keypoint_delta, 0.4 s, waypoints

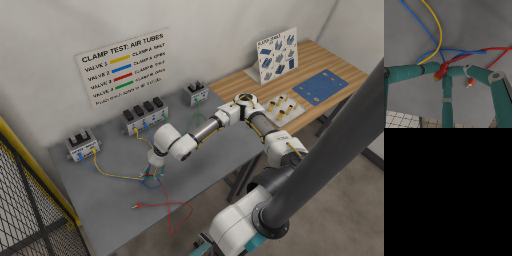R -113 997 514, -28 96 -6, 21 0 -98, 6, tips 0 -20 198, 3 2 199, -5 2 200. Base. Camera 1955, 6 78 63, 100 -8 0

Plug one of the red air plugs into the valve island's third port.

R512507603512500537487500526t500510497i486492493m517492492 B500500500
